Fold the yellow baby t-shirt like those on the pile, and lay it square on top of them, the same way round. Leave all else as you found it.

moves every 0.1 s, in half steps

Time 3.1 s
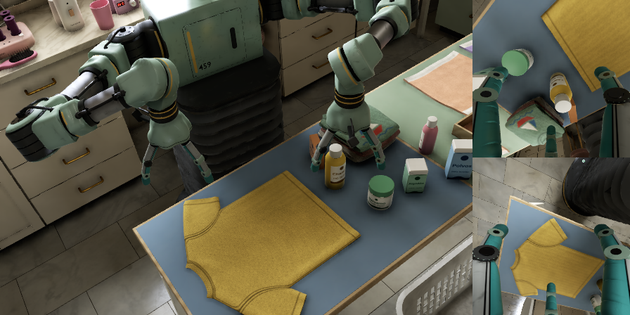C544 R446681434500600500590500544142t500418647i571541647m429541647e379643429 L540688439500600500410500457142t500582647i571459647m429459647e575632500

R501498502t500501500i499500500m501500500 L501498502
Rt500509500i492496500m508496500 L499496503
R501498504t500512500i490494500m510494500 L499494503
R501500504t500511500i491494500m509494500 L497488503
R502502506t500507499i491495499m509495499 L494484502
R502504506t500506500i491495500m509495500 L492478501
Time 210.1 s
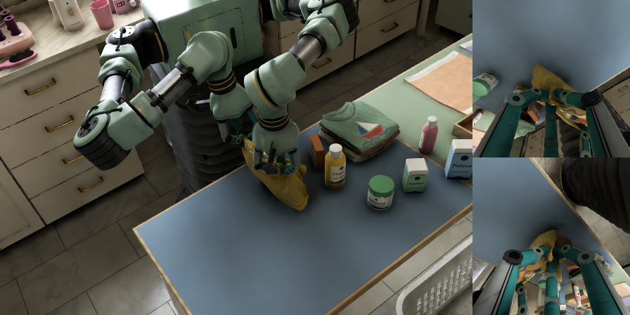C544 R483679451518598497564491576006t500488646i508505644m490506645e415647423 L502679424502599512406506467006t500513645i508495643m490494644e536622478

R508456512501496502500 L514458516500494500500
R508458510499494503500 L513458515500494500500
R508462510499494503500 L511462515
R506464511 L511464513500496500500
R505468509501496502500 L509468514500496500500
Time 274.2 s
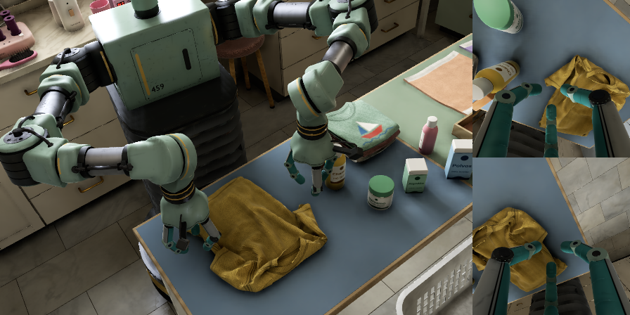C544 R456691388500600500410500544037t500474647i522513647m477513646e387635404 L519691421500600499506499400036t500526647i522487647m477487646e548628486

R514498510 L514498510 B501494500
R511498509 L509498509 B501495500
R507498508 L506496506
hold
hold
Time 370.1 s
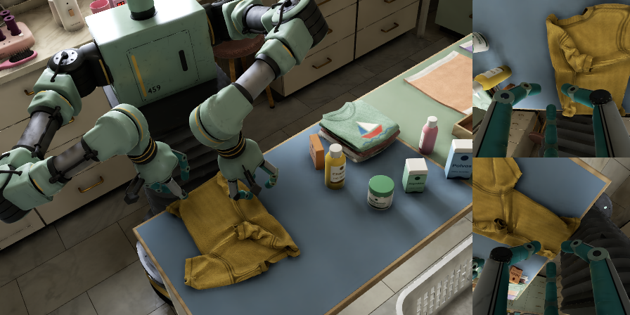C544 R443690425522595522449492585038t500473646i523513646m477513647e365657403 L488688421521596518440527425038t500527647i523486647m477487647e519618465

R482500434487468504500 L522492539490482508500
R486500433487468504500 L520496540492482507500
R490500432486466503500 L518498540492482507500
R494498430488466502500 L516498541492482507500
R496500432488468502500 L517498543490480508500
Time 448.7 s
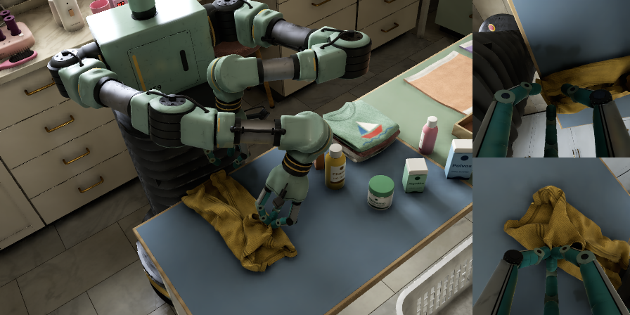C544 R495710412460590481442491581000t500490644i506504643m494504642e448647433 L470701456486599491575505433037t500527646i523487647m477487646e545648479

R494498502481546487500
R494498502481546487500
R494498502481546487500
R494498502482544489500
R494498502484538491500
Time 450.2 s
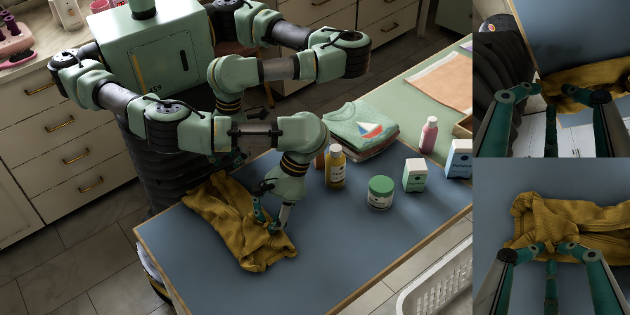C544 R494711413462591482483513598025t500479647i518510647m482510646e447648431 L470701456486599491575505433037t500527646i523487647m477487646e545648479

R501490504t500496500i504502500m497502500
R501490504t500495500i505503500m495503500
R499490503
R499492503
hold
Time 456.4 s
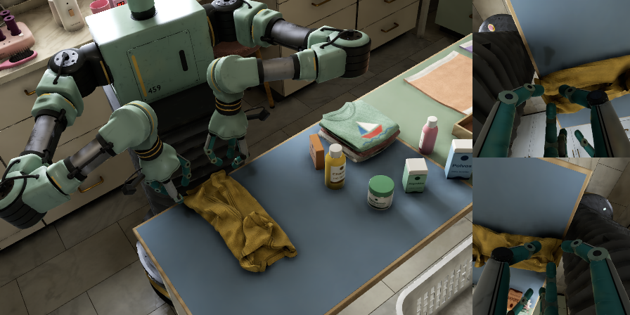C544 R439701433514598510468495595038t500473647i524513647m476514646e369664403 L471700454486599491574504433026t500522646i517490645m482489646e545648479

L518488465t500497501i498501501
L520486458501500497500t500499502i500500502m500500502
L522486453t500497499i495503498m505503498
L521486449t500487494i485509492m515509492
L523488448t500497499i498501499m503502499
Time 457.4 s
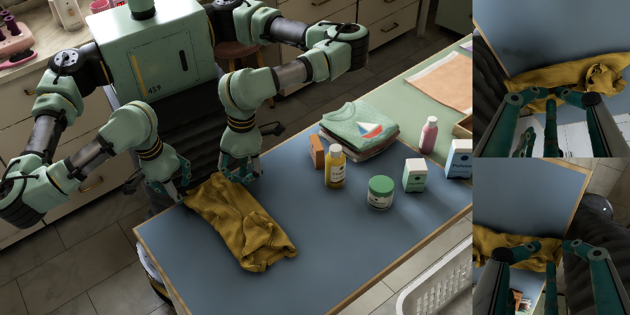C544 R439701433514598510468495595038t500473647i524513647m476514646e369664403 L479697435488599493575504434014t500515646i512493646m487493646e544643478

L521500444
L521500442499500498500
L519502443501500496500
L518502441
L517504444
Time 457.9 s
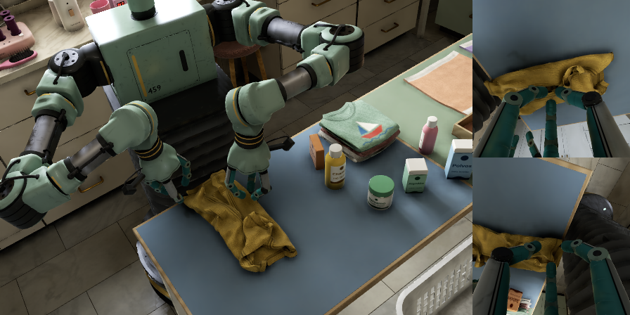C544 R439701433514598510468495595038t500473647i524513647m476514646e369664403 L484697423490599494575504433015t500516646i513493646m487492647e540642475

L515506444
L514510447499500498500
L513514449501500497500
L510524454
L508530461
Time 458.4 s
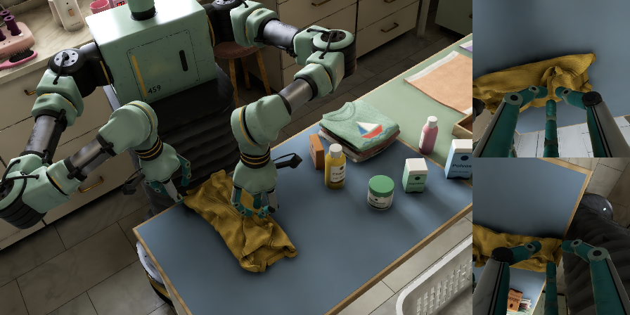C544 R439701433514598510468495595038t500473647i524513647m476514646e369664403 L487700412491599495575503433015t500516646i513493646m487492647e535642470

L502534476499500498500
L499532492
L496526506499500498500
L494518513
L492510520
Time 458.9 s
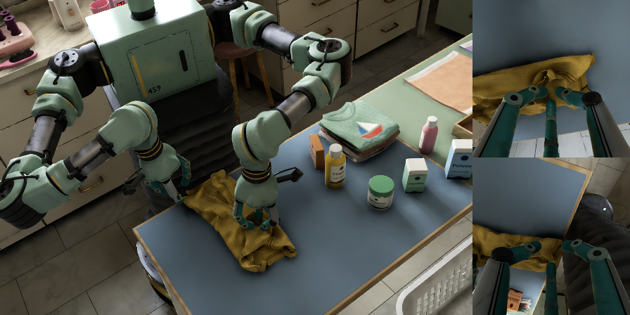C544 R439701433514598510468495595038t500473647i524513647m476514646e369664403 L487707409492600495575503433015t500516646i513493646m487492647e534646468

L489504525
L487502530
L485500532
L486500534
L486500534
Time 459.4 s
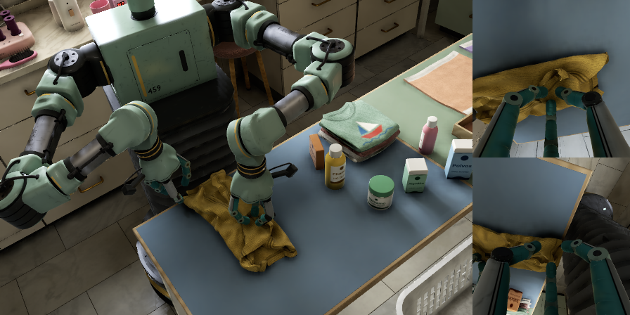C544 R439701433514598510468495594038t500473647i524513647m476514646e369664403 L484708414492600495575502433015t500516646i513493646m487492647e535647470

L485502532
L485504532
L487506530
L488506527
L491508522
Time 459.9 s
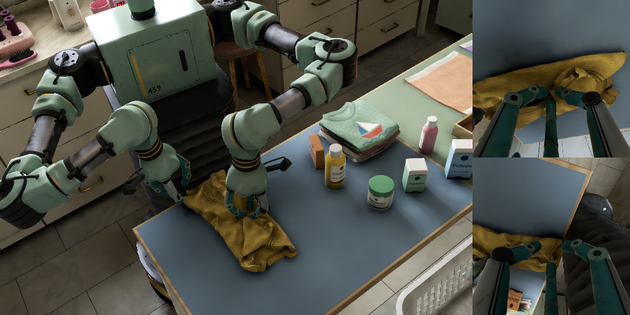C544 R439701433514598510468495595038t500473647i524513647m476514646e369664403 L481709420492600495575503434015t500516646i513493646m487492647e537648471

L492508520
L492510515
L496510512
hold
L499504504
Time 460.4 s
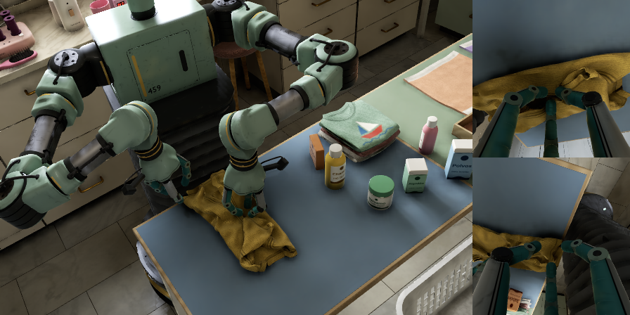C544 R439701433514598510468495595038t500473647i524513647m476514646e369664403 L480711422492600495575503434015t500516646i513493646m487492647e538650471

hold
hold
hold
L499492504
L499486504
L501476508
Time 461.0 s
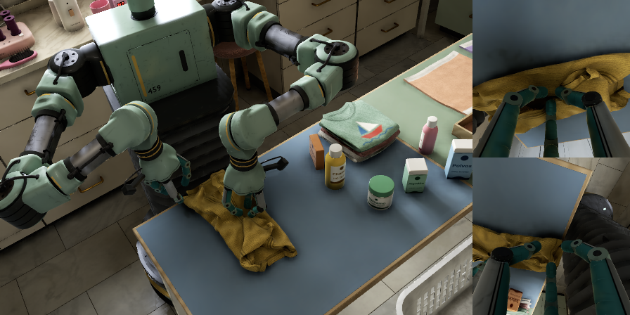C544 R439701433514598510468495595038t500473647i524513647m476514646e369664403 L480711423492600495575503434015t500516646i513493646m487492647e538650471

L499470511
L497468518498500501500
L496468525499500503500t500505500i504497500m496498500
L494472534497500503500t500511500i510494500m490495500
L491476541m491495500
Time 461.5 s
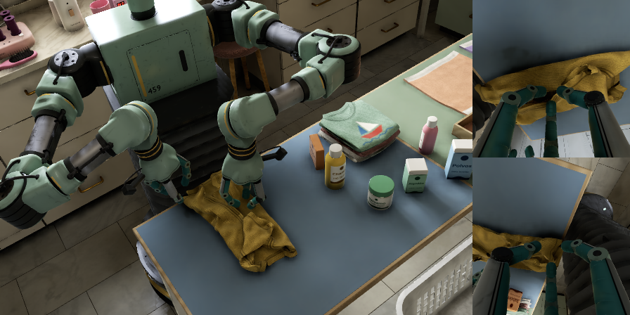C544 R439701433514598510468495594038t500473647i524513647m476514646e369664403 L479705426491599494575503434024t500521646i517490646m483490647e539647473

L489480548499500503500
L486484551499500503500
L484488554499500503500
L482492553499500503500
L481494551499500503500
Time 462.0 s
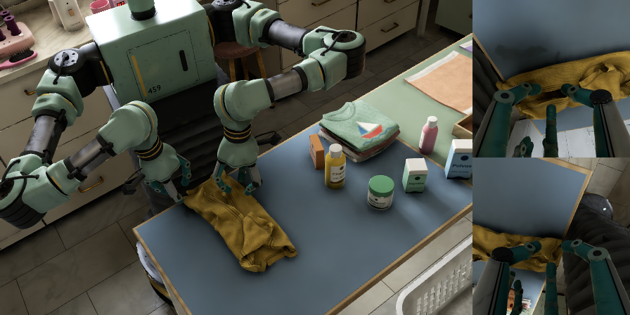C544 R439701433514598510468495595038t500473647i524513647m476514646e369664403 L477703436490599493575503433038t500527646i523487646m477487647e542646476

L482496548499500503500
L482498548499500503500
L482500548499500503500
L481502551499500503500
L480502549499500503500
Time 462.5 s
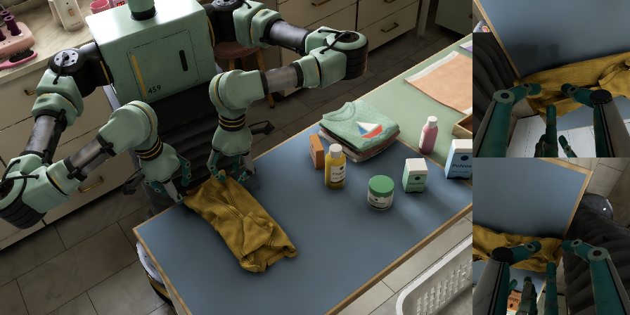C544 R439701433514598510468495595038t500473647i524513647m476514646e369664403 L473703445488599492575504434038t500527646i523487646m477487647e544648478

L482504548499500503500
L482504546499500504500
L483508544
L484508539499500503500
L487508532
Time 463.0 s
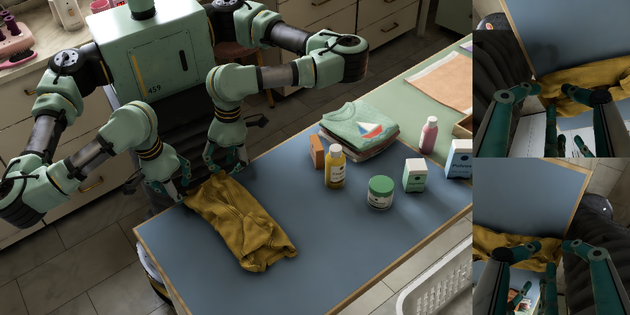C544 R439701433514598510468495595038t500473647i524513647m476514646e369664403 L469704454486599491575505434038t500527646i523487646m477487647e544651478

L489504523
L494502515
L496500508
hold
hold
R502500506t500499500m499500500 L497500503t500501500i501499500m499499500
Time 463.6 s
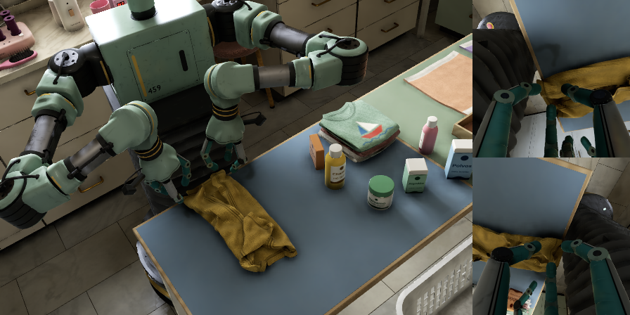C544 R439701433514598510468495595038t500473647i524513647m476514646e369664403 L468705456486599491575504434038t500527646i523487646m477487647e544652478

R501502510 L497502505
R503508516 L494506506
R504512520498498501500 L492510507
R505516521 L490512508
R506520523 L490514508
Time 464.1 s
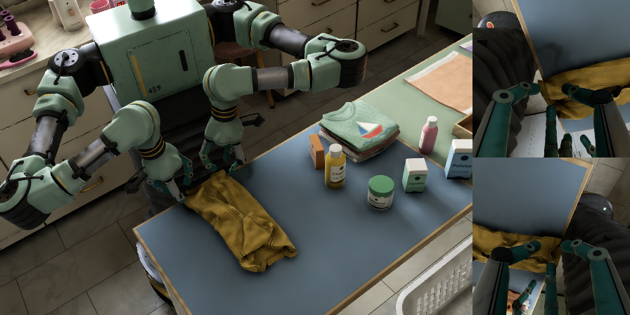C544 R440703435514599509467496594039t500472647i524513647m476514647e371665403 L467707457486599491575504434040t500528646i524486646m476486647e543653477

R506520523498498501500 L491514509502500499500
R505522521 L492516507501500497500
R504522520499498503500 L492516507
R503524516 L493518504
R504524513 L495518504
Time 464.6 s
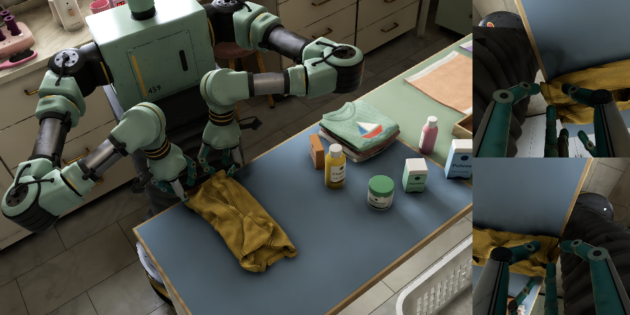C544 R441707439513599509466496594039t500472647i524513647m476514647e374669403 L465710458487599491575504434040t500528646i524486646m476486647e541655475

R504526511498498501500 L497518503
R505526509 L497516503501500497500
R504526507498498501500 L497516503
R504526505 L496516501
R501526504499498503500 L498516501
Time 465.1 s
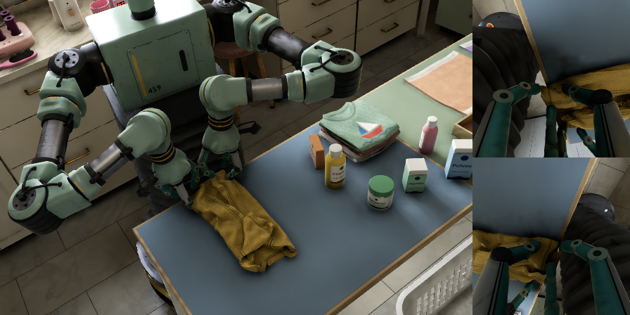C544 R442713441512599508465497594039t500472647i524513647m476514647e375672404 L465714458488599492575504434040t500528646i524486646m476486647e540658474

R501520502 L498514501
R501514502 L499510503
R501508502
hold
L501500502
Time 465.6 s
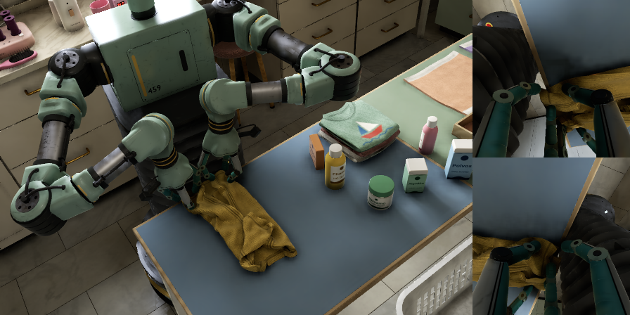C544 R442716441511599508464497593039t500472647i523513646m476514647e375674404 L464716458488599492575504434040t500528646i524486646m476486647e540659474

Ri501501500 L501500502
Lt500500501
hold
Lt500501501
Rt500499500
Ri501501501
Rt500502499i498499499m503499499 Lt500498500i499501500m502502499
Rt500510496i488493495m512493495 Lt500491497i491506497m511506496
Rt500518493i479488490m521488490 Lt500485494i483510492m518511491
Rt500519492i478487487m523487487 Lt500486494i483510492m518510492
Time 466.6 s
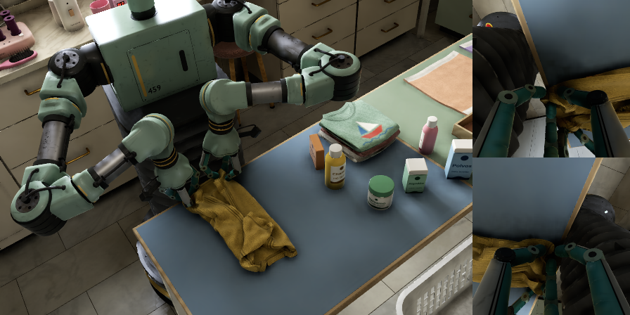C544 R442717441511599508464497593008t500486641i509505640m490505640e375674404 L464717458488599492575504434013t500516643i513493642m489493641e540659474

Rt500511497i487493494m513493494 Lt500494498i492504497m508505497
Rt500502501i498499501m502499501 Lt500500502i501500502m499499502
Rt500499502i503501504m497501504 Lt500503503i503498503m497498503
Ri503501503m497501503 Lt500501502
Rt500497502i506503504m494503504 Lt500501501i502498502m498498502
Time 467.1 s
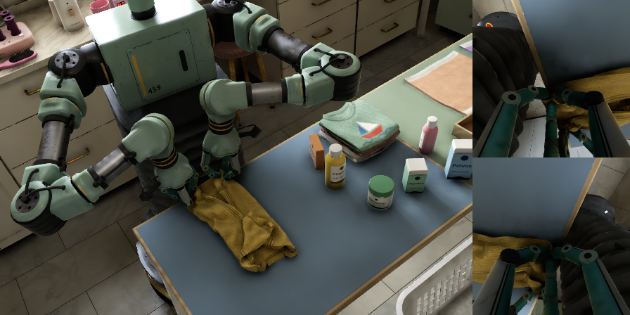C544 R442717441511599508464497593006t500487643i508505642m492505642e375674404 L464717458488599492575504434012t500515644i513493643m489494643e540659474

R501498502t500494503i509505504m491505504 Lt500501501i502498502m498498502
Rt500492503i510505504m490506504 Lt500502501i502498502m497498502
hold
Lt500502501i502499501m498499501
Rt500502500i498499500m502499500
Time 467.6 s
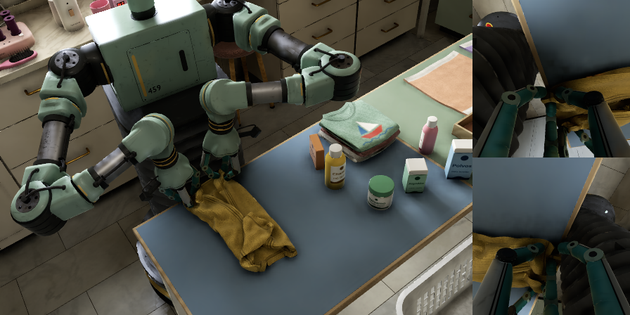C544 R442717441511599508464497593026t500479646i518510646m482511646e375674404 L464717458488599492575504434017t500516645i515491645m486492645e540659474

Rt500508497i490494495m510494495 Lt500502501m498499501
Rt500515494i481489490m519489490 Lt500503501i502499501m497499501
Rt500516492i481489488m520489488 Lm497499501
Rt500513493i484491490m516491490 Lt500501500i499501500m501500500
Rt500511495i487493492m513492492 Lt500492496i488507494m512506494
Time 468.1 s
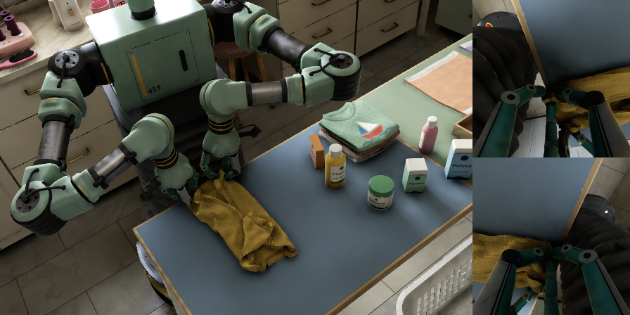C544 R442717441511599508464497593003t500489643i508504641m493504642e376674404 L464717458488599492575504434019t500517645i516491646m485491646e540659474

Rt500509496i489494494m511494494 L501500502t500484492i479512487m521512487
Rt500508497i491495495m509495495 Lt500482491i478513485m522513485
Rt500512494i485492491m515491491 Lm518510488
Rt500514492i484491489m516491489
Rt500515492i482490488m517490488 Lt500487493
Rt500515491m518490487
hold
R501500502t500516491i482490487m518489487 Lm518511488
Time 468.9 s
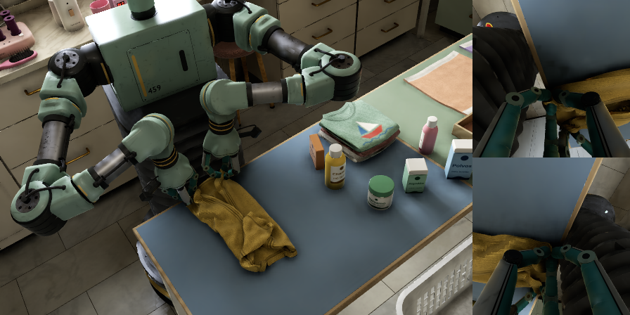C544 R442717441511599508464497593002t500490644i507504642m493504643e376674404 L465717458488599492575504434004t500510643i508496642m491495642e540660474

Lt500487493
hold
R501498502i482489487 Li483509488m518511487
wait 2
Lt500486493
hold
Li482510488m519511487
Lt500486492
hold
Lm520512486
Li481511487
Lt500485492
R501496502 L500496500
R501494502 L500494500
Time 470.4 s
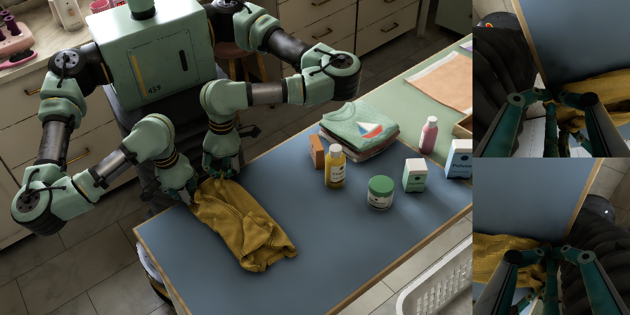C544 R442717441511599508464497593001t500490644i507504643m494504642e376674404 L465717458488599492575504434003t500510644i508496643m492495644e540660474

R500488500 L500488500i481511486
R500484500 L500484500
R501478497 L502478499t500484491m521512485
R503474497 L503474497
R504470494503502501500 L504468494504498501500
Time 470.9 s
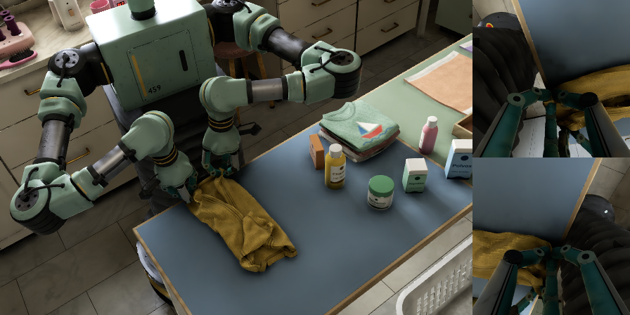C544 R443714440512599508464497593001t500490644i507504643m494504642e376672404 L465714458488599492575504434003t500510644i508495643m492495644e540657474

R506468494506506504500 L506464492508496504500m521513485
R508464491511510509500 L507460489513492506500
R511462488514512510500 L509458484515490508500
R513458483515514512500 L513456481517490507500
R515458480515514514500 L514454478520490508500i480511486
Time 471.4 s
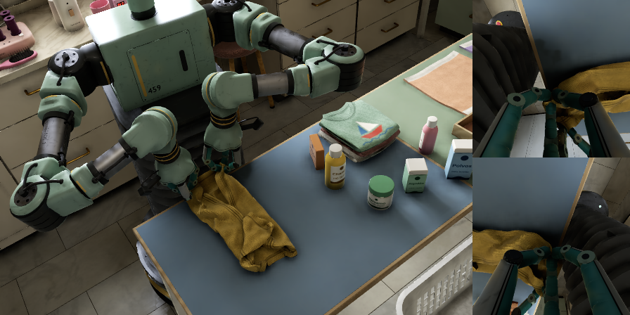C544 R444707438507599514471489595001t500490644i507504643m495504642e379668403 L466707455485599499578512438003t500510644i508496643m492495644e542654476

R516456478515514514500 L517454475520490508500
R517458475517516513500 L518454471520488510500
R520460472517516513500 L521456468520488510500
R521460470517516513500 L523458467520488510500i480511485
R523462467517516513500 L524460465520488508500
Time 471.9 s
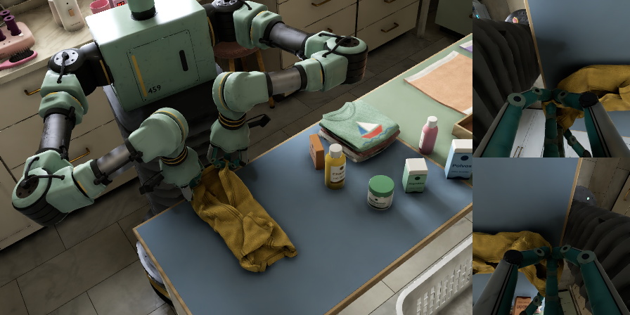C544 R448699433500597525483475595001t500490644i507504643m495504642e383662402 L470698449478597512581525447003t500510644i508496644m492495644e543650477

R522464465517516513500 L523464463520488508500
R524468465517516513500 L525466460520488508500
R525470462517516513500 L526468458520488508500
R527472461515516514500 L530470456520488508500
R528474459515516514500 L529474454520488508500
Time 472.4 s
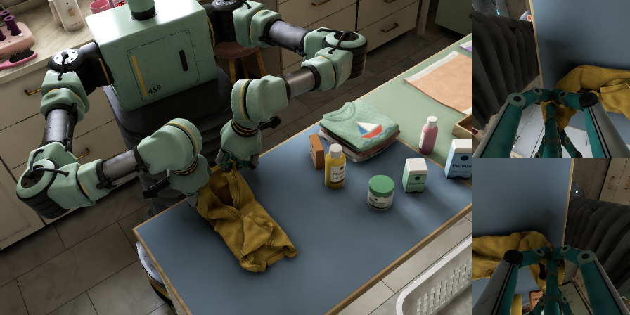C544 R453693425494593537496462593000t500490644i507504643m495504642e389656402 L475691441471593523583537458003t500510644i508496644m492495644e542646476

R528478459515516514500 L529478454520488508500
R528480457517516513500 L530480452518488509500
R528484457517514513500 L530482452518488509500
R530486456517514513500 L532486451518488509500
R530490456512512511500 L530490452515490508500
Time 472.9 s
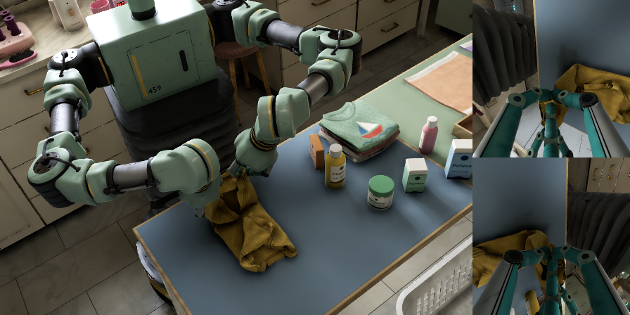C544 R459689417489587549510452587000t500490644i507504643m495504642e397649403 L482687431463587533583547470003t500510644i508496644m492495644e539643473

R530492458 L530494452
R528494459 L529496454
R527496459 L529498454
R527500459 L529502454
R527504459 L529506454
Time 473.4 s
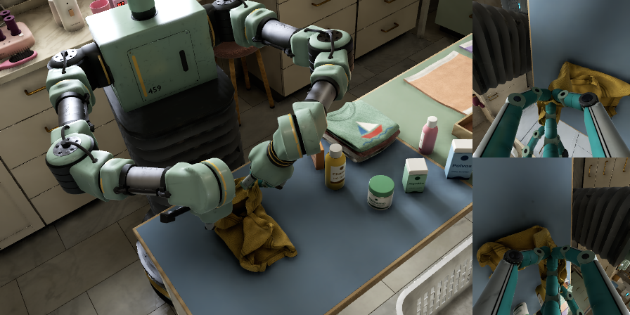C544 R465689408488585552514450585000t500490644i507504643m495505642e407644406 L488687421460584535583550475003t500510644i508496644m492495644e533640468

R527508461497502499500 L528510457497500499500
R525512462495504497500 L528512457495498497500
R524514465492506496500 L527516459492496496500
R523516467492508494500 L525518462492496494500
R521520470492508494500 L522522465490496495500
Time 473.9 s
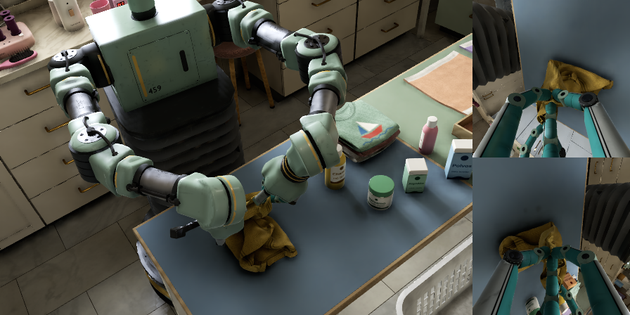C544 R471691399491586550516451586000t500490644i507504643m495505642e417642410 L494690412460586532584548475003t500510644i508496644m492495644e527640464

R520522470490508495500 L521526468490496495500
R516526473490510495500 L520528470490496495500
R515526476490510495500 L520530472490496495500
R514530478492510494500 L516532473490494495500
R513530481492510494500 L515534476491494497500
